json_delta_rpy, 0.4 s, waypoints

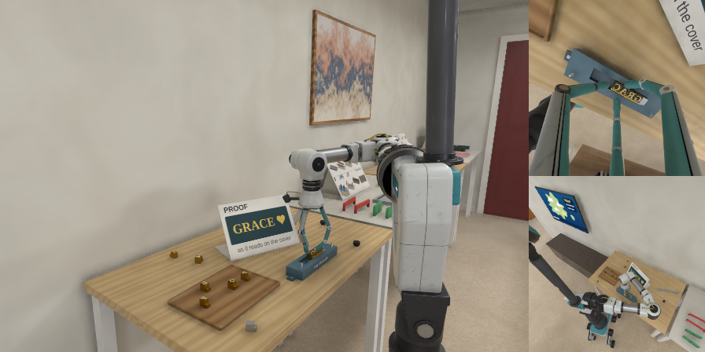R 296 -325 64, -2 0 -100, -37 -93 1, 34, tips 0 -23 199, 20 12 199, -21 12 200. Base. Camera 160 769 544, 26 -94 -21, -96 -26 0

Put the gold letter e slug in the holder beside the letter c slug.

{"arm": {"position": {"x": 50.1, "y": 34.6, "z": 30.3}, "rotation": {"roll": 0.2, "pitch": -2.8, "yaw": -16.1}, "grip": 0.19, "thumb": {"thumb_x": 0.0, "thumb_y": 0.7, "thumb_z": -0.1}, "index": {"index_x": 0.7, "index_y": -0.4, "index_z": 0.0}, "middle": {"middle_x": -0.3, "middle_y": -0.5, "middle_z": -0.1}}, "base": {"forward": 0.1, "left": -0.2, "turn_left": 0.0}}
